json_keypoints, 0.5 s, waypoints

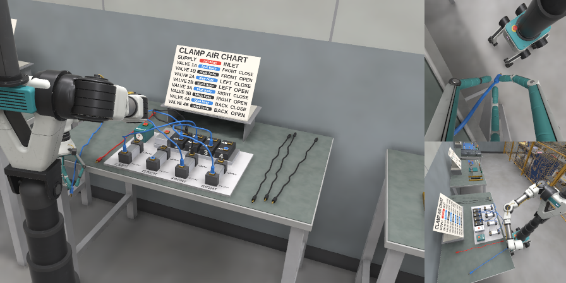R 390 114 768, -12 -13 -98, -43 90 -6, 22, tips 0 -17 199, 15 9 199, -15 9 200. Base. Camera -934 -678 1803, 86 14 -48, 18 -98 5
{"arm": {"points": [404.3, 128.9, 886.4, 398.9, 94.7, 769.6, 380.8, 132.4, 766.9], "thumb": [0.0, -17.3, 199.4], "index": [15.1, 8.5, 199.4], "middle": [-15.1, 8.7, 199.6]}, "base": [0.0, 0.0, 0.000]}

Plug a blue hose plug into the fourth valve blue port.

{"arm": {"points": [404.1, 129.0, 886.6, 395.0, 102.4, 769.3, 384.3, 124.7, 767.7], "thumb": [0.0, -7.5, 199.4], "index": [7.9, 4.6, 199.2], "middle": [-6.9, 3.8, 199.4]}, "base": [0.0, 0.2, 0.000]}
